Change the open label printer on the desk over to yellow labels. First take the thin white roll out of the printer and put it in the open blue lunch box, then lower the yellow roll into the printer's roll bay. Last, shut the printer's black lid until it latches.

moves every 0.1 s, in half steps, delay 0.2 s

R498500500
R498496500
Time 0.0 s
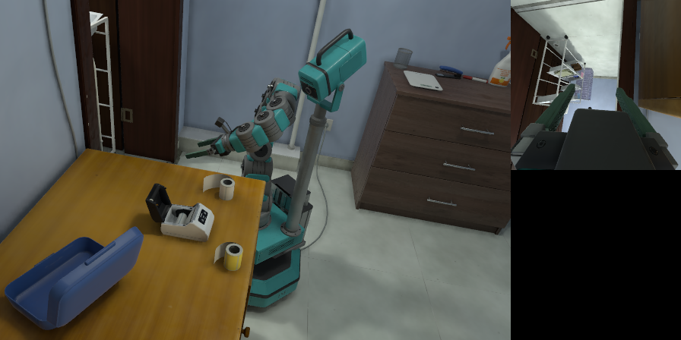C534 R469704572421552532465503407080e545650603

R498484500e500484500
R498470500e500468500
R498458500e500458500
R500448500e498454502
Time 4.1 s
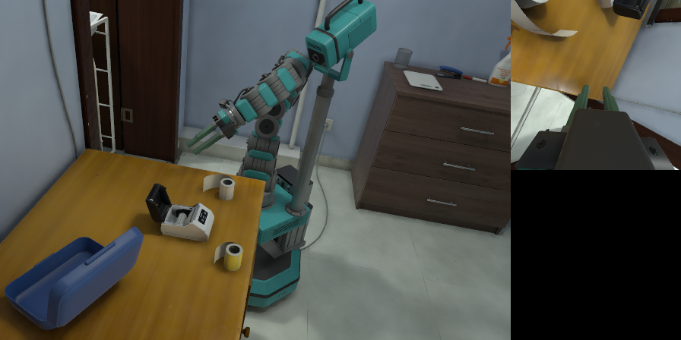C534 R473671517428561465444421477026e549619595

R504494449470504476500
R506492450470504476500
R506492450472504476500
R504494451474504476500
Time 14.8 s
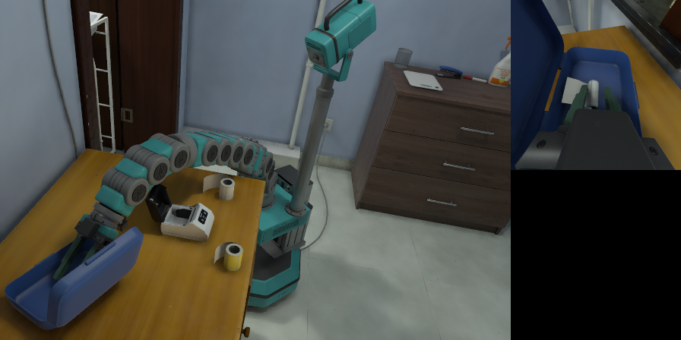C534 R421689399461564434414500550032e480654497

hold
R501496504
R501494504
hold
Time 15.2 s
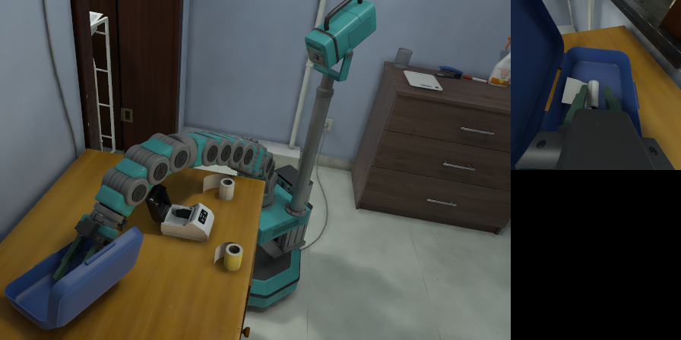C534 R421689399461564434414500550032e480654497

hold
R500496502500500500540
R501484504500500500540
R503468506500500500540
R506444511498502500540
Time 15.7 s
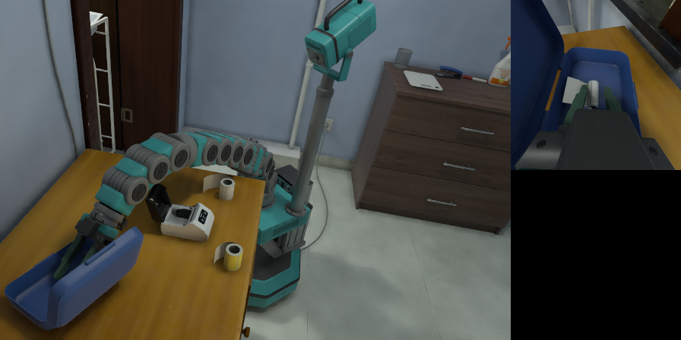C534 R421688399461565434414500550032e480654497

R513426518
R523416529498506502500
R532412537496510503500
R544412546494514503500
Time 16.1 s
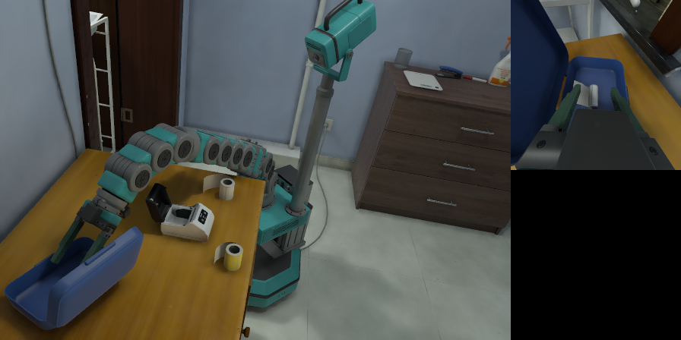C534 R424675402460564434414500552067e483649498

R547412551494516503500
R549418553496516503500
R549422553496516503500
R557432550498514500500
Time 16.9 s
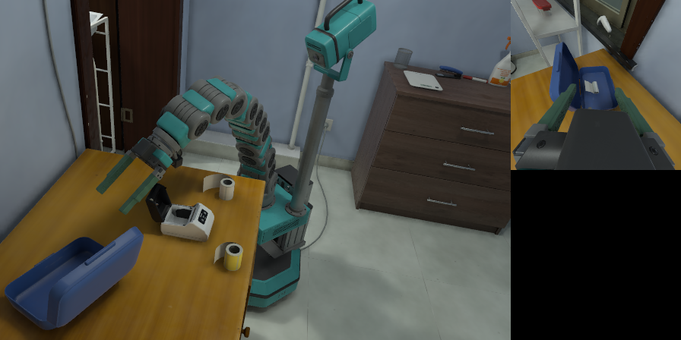C534 R447643422444558441428500569075e510623517

R599496535502516498500
R599500535502516498500
R599498537502516498500
R600504533504514497500
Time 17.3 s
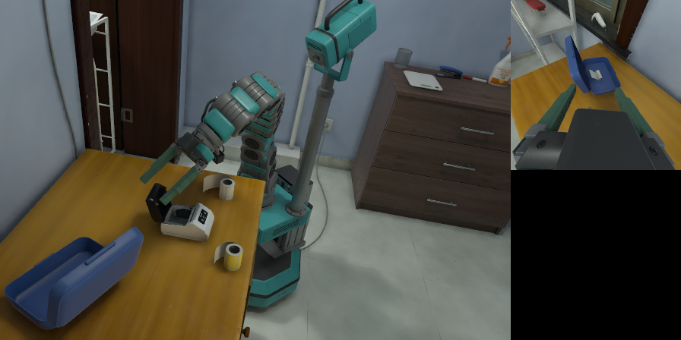C534 R468643429437558448437501577075e529620523

R599512527504514497500
R594524519504516497500
R593536510503516495500e557522477
R591550498505516493500e551530464
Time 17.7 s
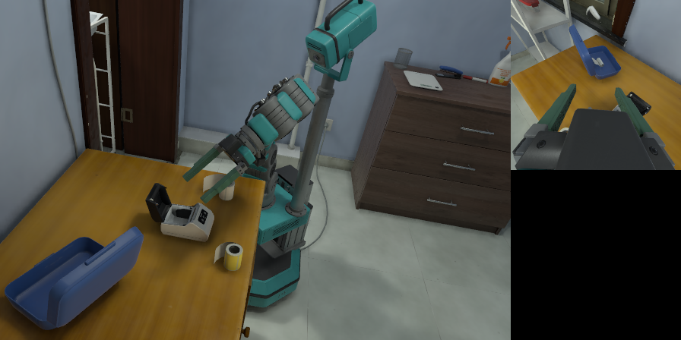C534 R489644436432559456446500584075e545622524

R588560494505516491500
R582560491505514491500
R570550495505514493500
R554540495503510495500
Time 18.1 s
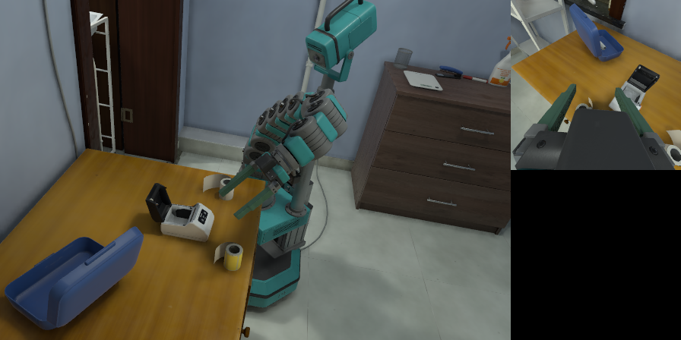C534 R508656435430563466456500590075e556629517

R534526497501506496500
R514510500
hold
hold
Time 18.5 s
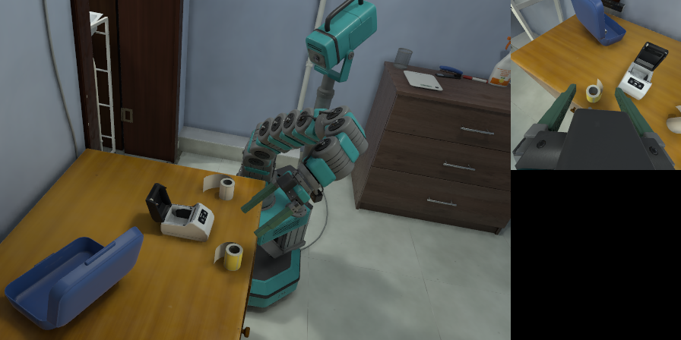C534 R519663434430565471462500593075e560634511

hold
hold
hold
R498500502
hold
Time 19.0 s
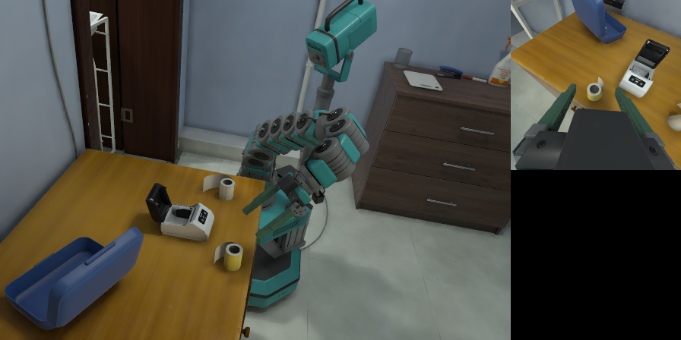C534 R519663434430566471462500593075e559634511

hold
hold
R498512500
R494528499
R487552496
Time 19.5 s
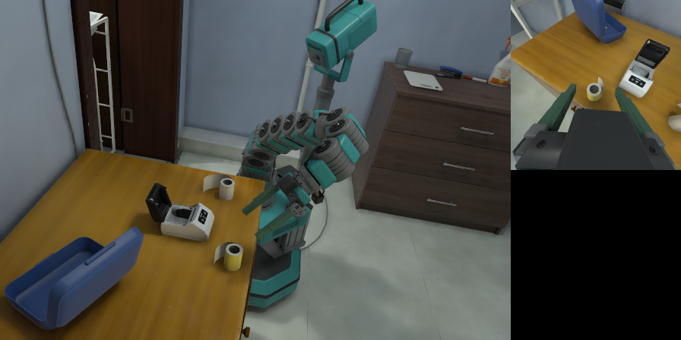C534 R518664434430566471462500593075e559634511

R481572495
R481574495
R481566495
R483554495500498500500
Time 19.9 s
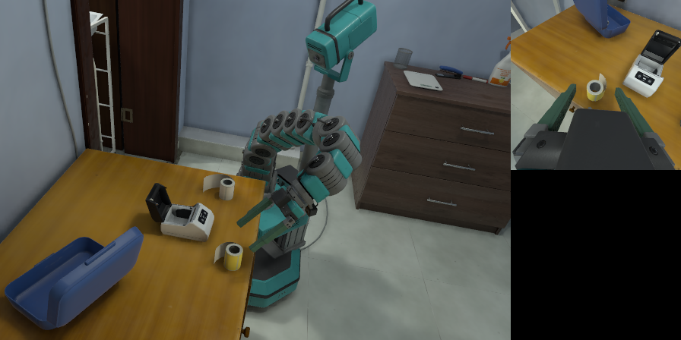C534 R515677432430566472462500593075e560636513

R485540494
R487526496
R492514499
hold
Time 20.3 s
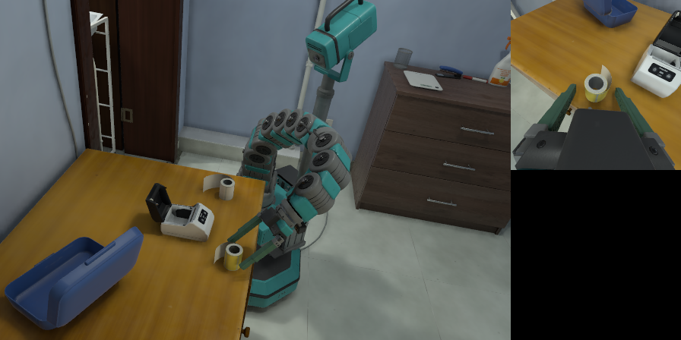C534 R511688430430565471462500592075e560639512

R500500502
hold
hold
R500498502500500500460
hold
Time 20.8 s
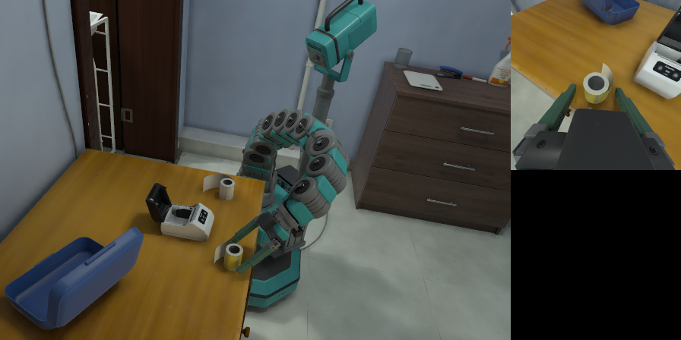C534 R511690430430566471462500592075e559639512

hold
hold
hold
hold
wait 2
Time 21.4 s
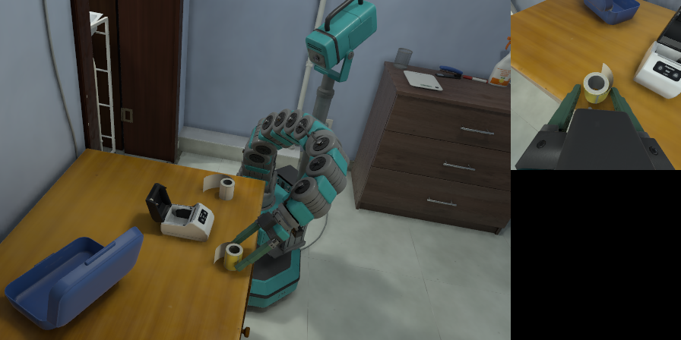C534 R511690430430566471462500592049e559639512

hold
hold
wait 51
Re497492494
hold
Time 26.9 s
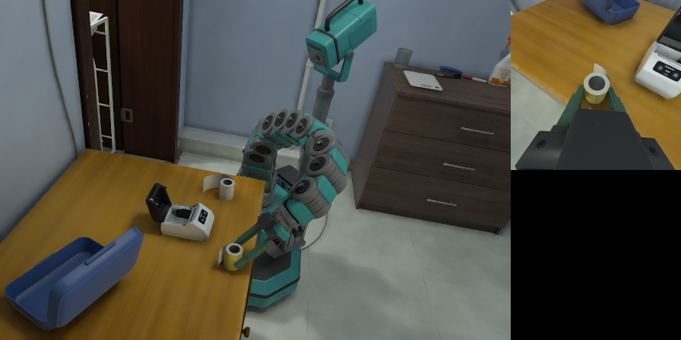C534 R511690430430566471462500592042e559639512

R500498502e499492496
Re495492495
R500498502e497492496
hold
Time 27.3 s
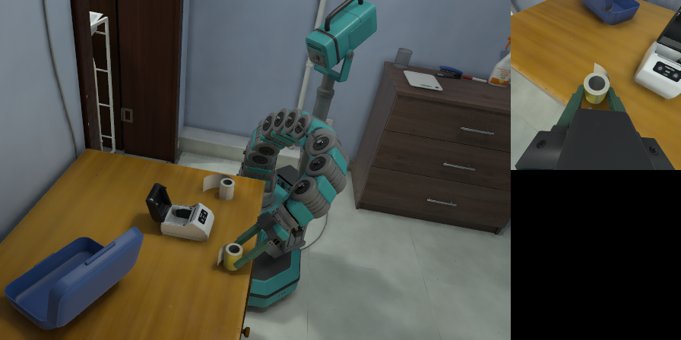C534 R511690430430566471462500592042e559637511

R502494502
R500480500
R498468502496502499500
R495458507493504497500
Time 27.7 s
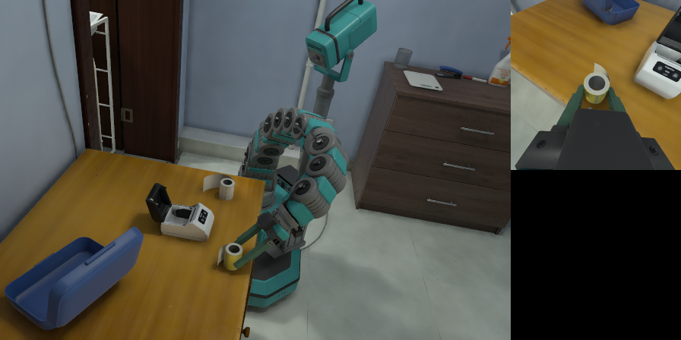C534 R511689430430566471462500592042e557635511

R489460510487506496500
R483468511479510495500
R482476513472512492500
R480482513468512491500
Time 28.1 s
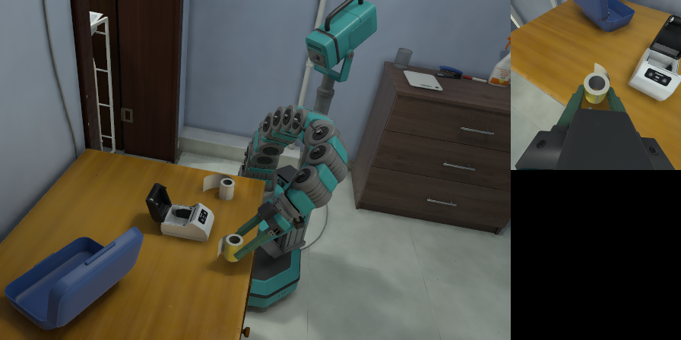C534 R509681431431565469465508593042e556632515

R480482515468512489500
R480486515468514489500
R480484515468514489500
R480484515468514487500
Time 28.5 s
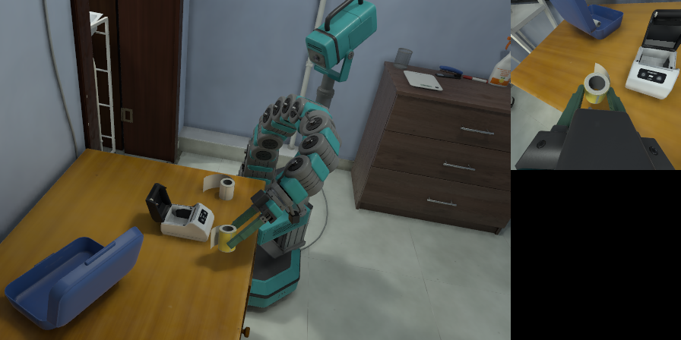C534 R505677434432562461476532592042e555628524

R478486518469514485500
R480484513471512482500
R480486517475512480500e480482527
R480486517474512478500e476482526
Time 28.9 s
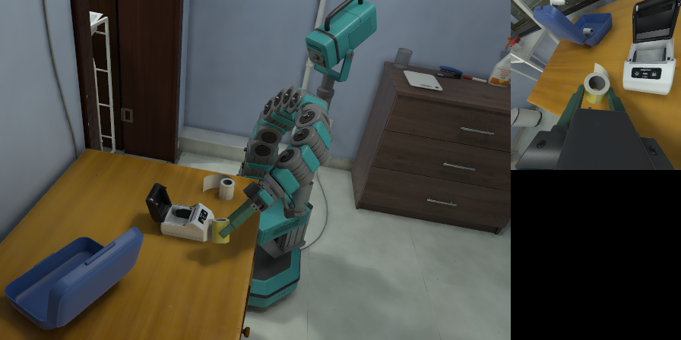C534 R500674437433558453490555583042e553626531

R480488515474514478500e477486524
R480488515476514475500e477486524
R480486515476512475500
R480484515474512478500
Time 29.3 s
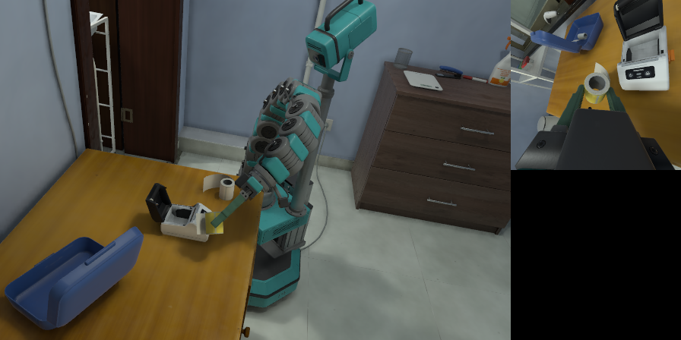C534 R496672440438559448508570570042e548622537

R480486517476512475500
R480488515478512475500
R480486515478512473500
R480486517479514473500
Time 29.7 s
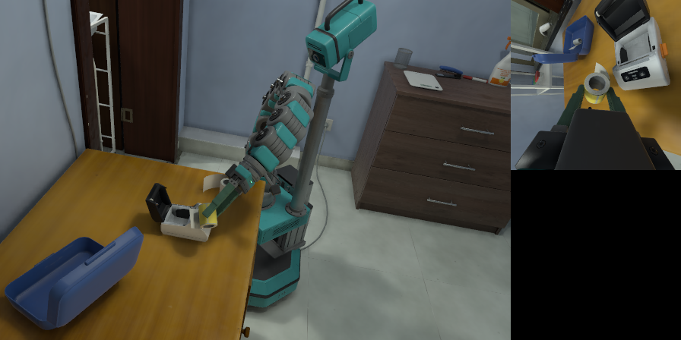C534 R492669443444560443528579555042e543619544

R480486517481514473500
R480488515481514473500
R480490517479514473500
R480488517479512473500
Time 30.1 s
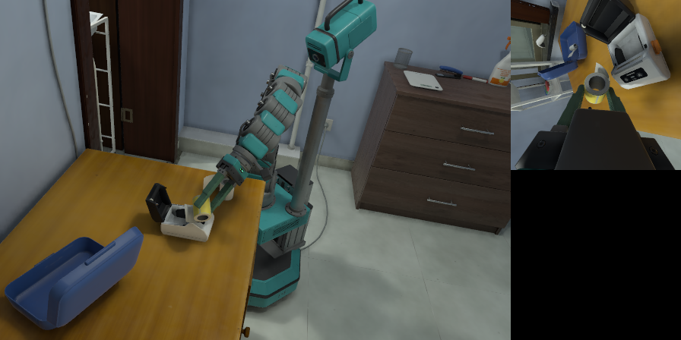C534 R487667447450561439549578538042e537617549

R480490517483514472500
R480494517485514470500
R480500517487514472500
R480506517491516471500
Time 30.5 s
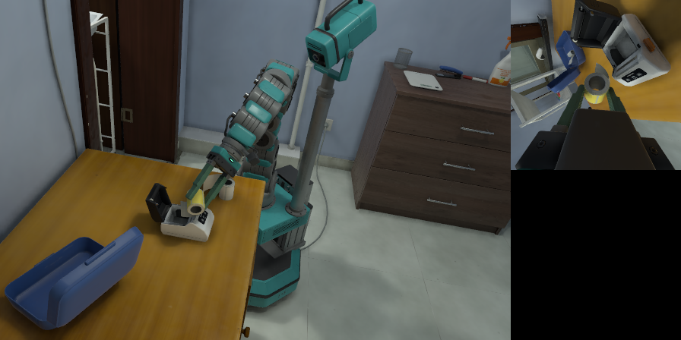C534 R483665450457562435568570521042e530615555

R482510517493518469500e461496508
R480512517495518468500e457498509
R480512517495516468500e460498506
R482512517495516468500
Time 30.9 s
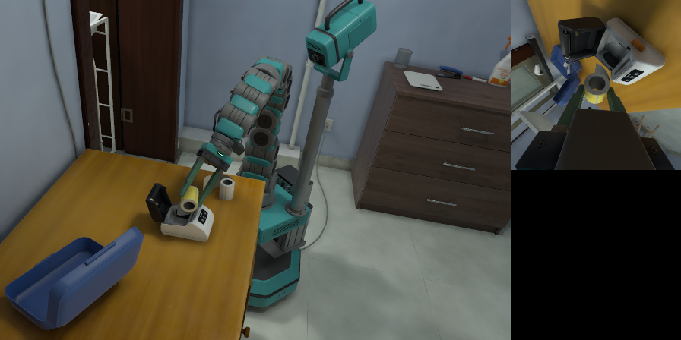C534 R479667453463567435584553507042e522614557

R483512519495516468500
R484512517498514472500
R488508512499510478500e482502501
R493504507498508486500e496502499
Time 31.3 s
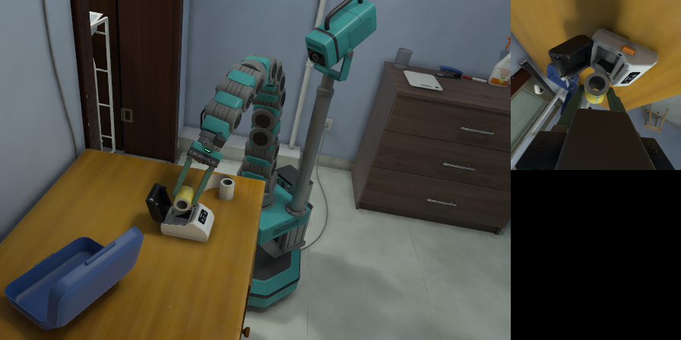C534 R475670457472572436595531494042e514614559

R497500505
hold
R498498502500500498500
hold
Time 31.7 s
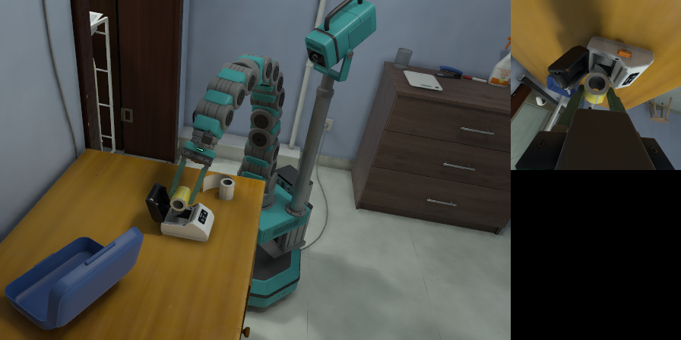C534 R474671458476574437597523490042e513614559

R500498502
hold
hold
hold
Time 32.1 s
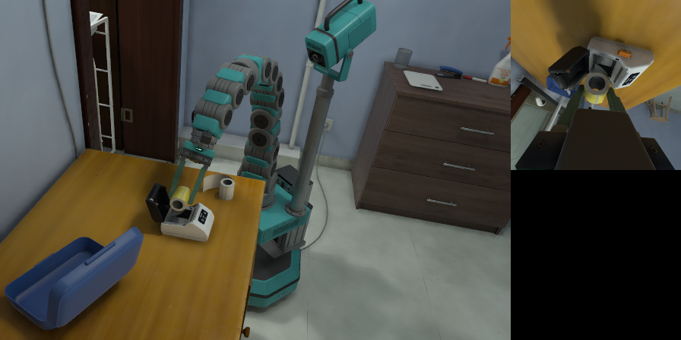C534 R474671458476574437597522490042e512614559

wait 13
R498504502
R496514503
R494526501e507506493
R492534501500502500500e512508488
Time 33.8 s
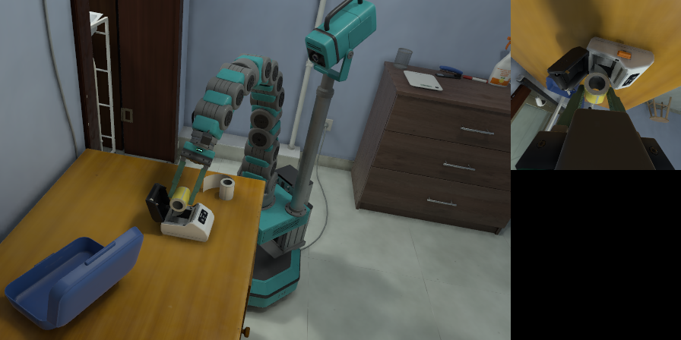C534 R473673458476574437597522490042e512615559

R492532503
R494524503
R496520503
R498518502
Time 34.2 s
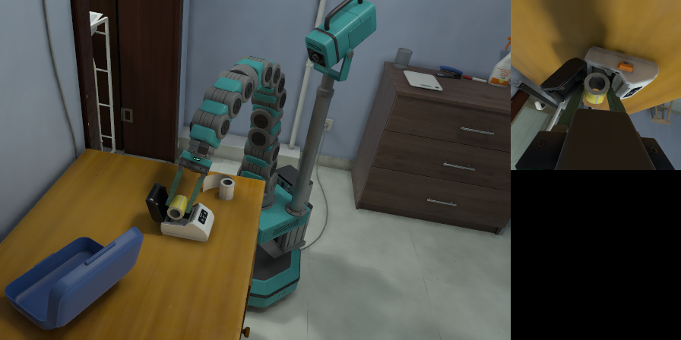C534 R472680458476574437597522489042e513617557

R499514504
R499508504
R500502502
hold
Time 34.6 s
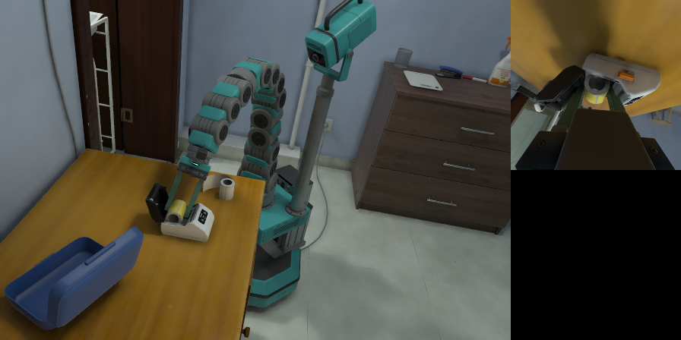C534 R472683458476574437597522489042e512618557

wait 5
R500498502500500500514
R500498502500500500505
hold
hold
hold
hold
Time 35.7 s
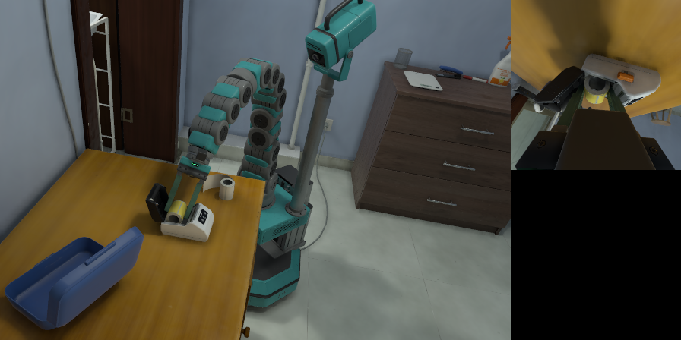C534 R472683458476574437597522489047e513618557

hold
hold
R498492502
R499482504
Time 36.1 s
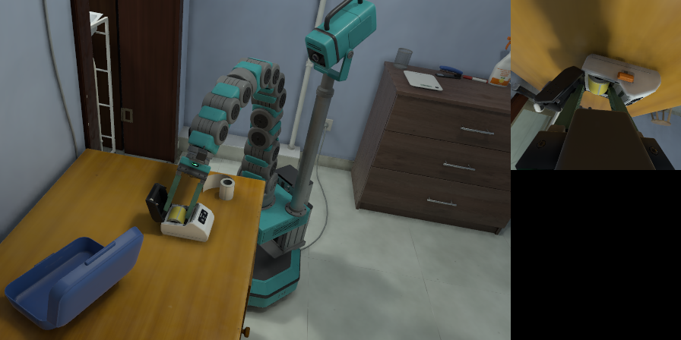C534 R472683458476574437597522489047e513618557

R502466512496502501500
R503452522494504499500
R504442540491508497500
R504440550489510498500e537484555
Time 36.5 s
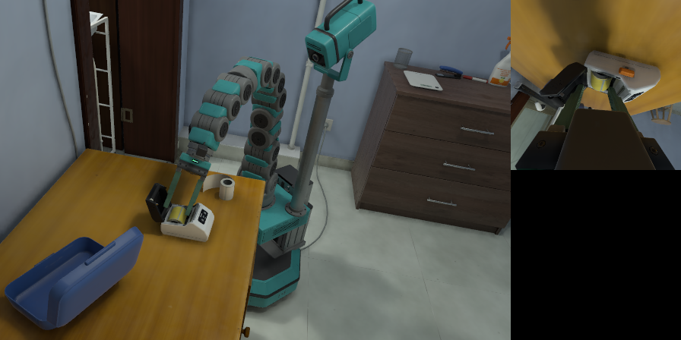C534 R472678459475573436597522487047e514616560

R505454544489508498500e534488545
R503470530493506497500e523494529
R501484516e514496514
hold
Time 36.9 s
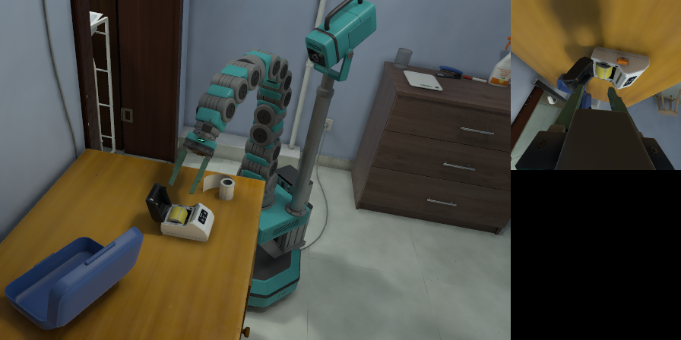C534 R473668468472568432596519480047e521613570

R498500500500500500500
hold
R498498502498500500460
R491500506498502500460
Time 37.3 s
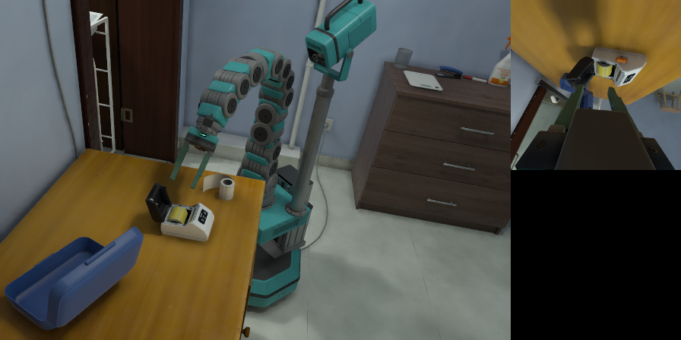C534 R473666469472568432596519479047e522613571

R479502509498502500460
R464506516496504499500
R453508522493506497500
R447508525491506497461
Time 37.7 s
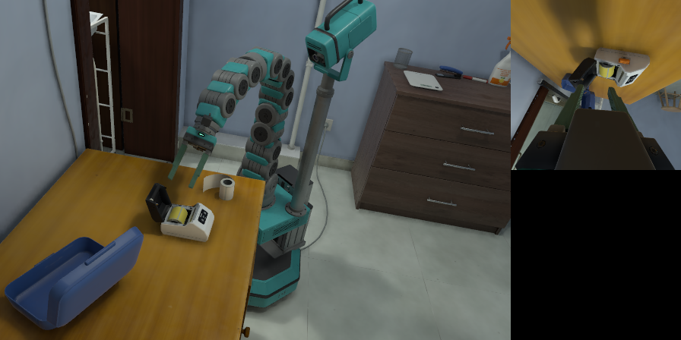C534 R470667471471567431596518478044e519613572

R445510525492506499500
R447512523494506499500
R454516515496506499500
R465520495496506499500
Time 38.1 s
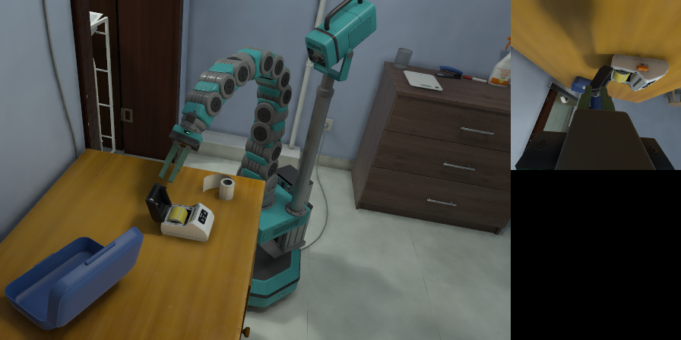C534 R458669476469563429595515473008e511615577

R474524478
R485522468
R497516468
R512502476
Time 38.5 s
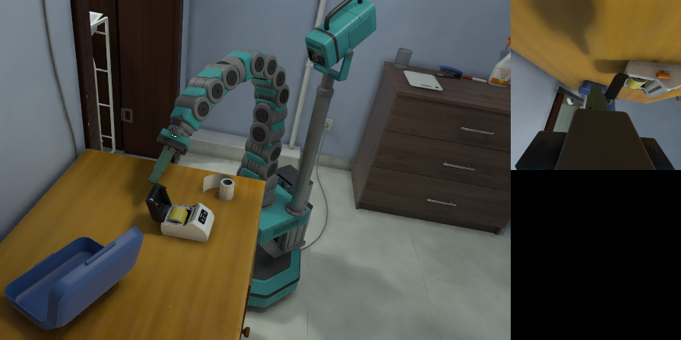C534 R451674473468562428594514470000e506617573

R525486482
R539472488
R547468490
R555472491
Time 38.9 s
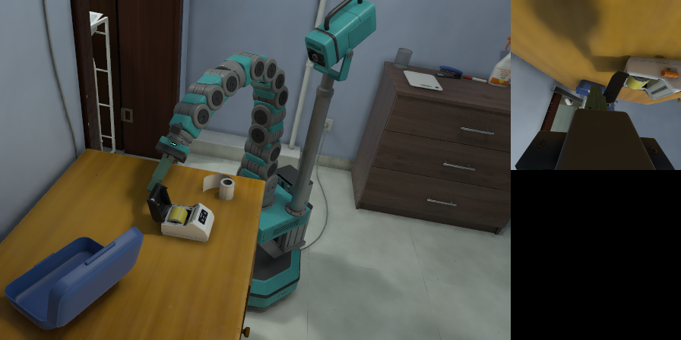C534 R455674468467562428594514469000e511616568

R559480491
R559492491e557500491
R555504489e557504487
R545514489e541506487
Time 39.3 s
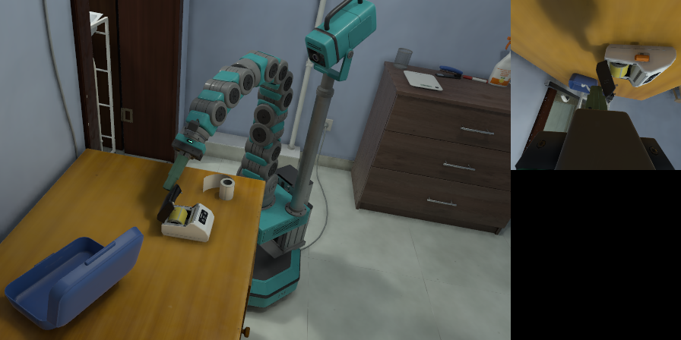C534 R467669465467562429594514469000e523615567

R535518490e531508489
R525518494e525510490
R519516495e519508491
R512514496e511506494
